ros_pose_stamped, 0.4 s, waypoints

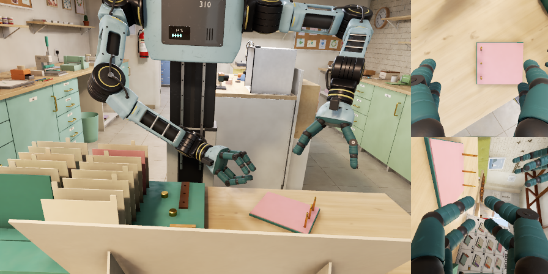R 357 172 87, 61 78 -13, 0 17 99, 12, tips 19 -14 131, 19 14 131, -19 14 131, -19 -14 131. L 426 348 180, 36 -23 -91, -54 -84 0, 112, tips 18 66 131, 19 -66 131, -19 -66 131, -19 66 131. Base. Camera 1062 40 441, -94 2 -33, 0 100 4
right_pose: {position: {x: 0.3567, y: 0.1722, z: 0.0873}, orientation: {x: 0.208, y: 0.724, z: 0.609, w: 0.249}}
right_gripper: {position: 0.0120}
right_thumb: {thumb_x: 0.0186, thumb_y: -0.0140, thumb_z: 0.1309}
right_index: {index_x: 0.0186, index_y: 0.0142, index_z: 0.1313}
right_middle: {middle_x: -0.0186, middle_y: 0.0142, middle_z: 0.1313}
right_ring: {ring_x: -0.0186, ring_y: -0.0139, ring_z: 0.1311}
left_pose: {position: {x: 0.4263, y: 0.3480, z: 0.1797}, orientation: {x: 0.936, y: -0.276, z: 0.208, w: 0.062}}
left_gripper: {position: 0.1117}
left_thumb: {thumb_x: 0.0184, thumb_y: 0.0663, thumb_z: 0.1314}
left_index: {index_x: 0.0186, index_y: -0.0657, index_z: 0.1311}
left_middle: {middle_x: -0.0186, middle_y: -0.0659, middle_z: 0.1310}
left_ring: {ring_x: -0.0186, ring_y: 0.0663, ring_z: 0.1309}
base: {forward: 0.0000, left: 0.0000, turn_left: 0.000}

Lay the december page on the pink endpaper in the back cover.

right_pose: {position: {x: 0.3771, y: 0.1010, z: 0.1755}, orientation: {x: 0.018, y: 0.801, z: 0.552, w: 0.231}}
right_thumb: {thumb_x: 0.0186, thumb_y: -0.0148, thumb_z: 0.1310}
right_index: {index_x: 0.0186, index_y: 0.0145, index_z: 0.1314}
right_middle: {middle_x: -0.0186, middle_y: 0.0145, middle_z: 0.1314}
right_ring: {ring_x: -0.0186, ring_y: -0.0143, ring_z: 0.1313}
left_pose: {position: {x: 0.4265, y: 0.3476, z: 0.1797}, orientation: {x: 0.936, y: -0.276, z: 0.208, w: 0.062}}
left_thumb: {thumb_x: 0.0184, thumb_y: 0.0659, thumb_z: 0.1316}
left_index: {index_x: 0.0186, index_y: -0.0661, index_z: 0.1310}
left_middle: {middle_x: -0.0186, middle_y: -0.0658, middle_z: 0.1306}
left_ring: {ring_x: -0.0186, ring_y: 0.0659, ring_z: 0.1308}
base: {forward: 0.0001, left: -0.0002, turn_left: 0.000}
